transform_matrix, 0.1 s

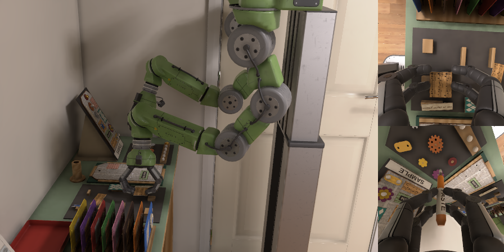R 460 -158 128, 30 31 -90, -71 71 0, 8, tips 18 -12 147, 18 12 147, -18 7 145, -18 -7 145. L 399 165 30, 0 32 -95, 100 2 0, 33, tips 18 25 130, 18 -24 129, -18 -28 130, -18 28 130. Base. Camera 214 1317 727, 3 -93 -37, -100 -4 2
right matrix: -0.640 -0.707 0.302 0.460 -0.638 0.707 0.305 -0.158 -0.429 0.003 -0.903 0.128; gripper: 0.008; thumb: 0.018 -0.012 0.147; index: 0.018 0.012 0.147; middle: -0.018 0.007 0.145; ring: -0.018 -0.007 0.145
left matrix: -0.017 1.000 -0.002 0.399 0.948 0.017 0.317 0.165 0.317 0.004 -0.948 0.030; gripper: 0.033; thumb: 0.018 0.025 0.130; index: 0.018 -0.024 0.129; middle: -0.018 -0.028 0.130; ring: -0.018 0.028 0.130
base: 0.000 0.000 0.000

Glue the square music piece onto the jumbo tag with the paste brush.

right matrix: -0.641 -0.706 0.301 0.458 -0.639 0.708 0.300 -0.170 -0.424 0.000 -0.905 0.127; gripper: 0.000; thumb: 0.018 -0.008 0.145; index: 0.019 0.007 0.144; middle: -0.018 0.006 0.144; ring: -0.018 -0.006 0.144
left matrix: -0.009 1.000 -0.004 0.418 0.951 0.010 0.308 0.111 0.308 -0.001 -0.951 0.029; index: 0.018 -0.023 0.129; middle: -0.018 -0.024 0.129; ring: -0.018 0.024 0.129
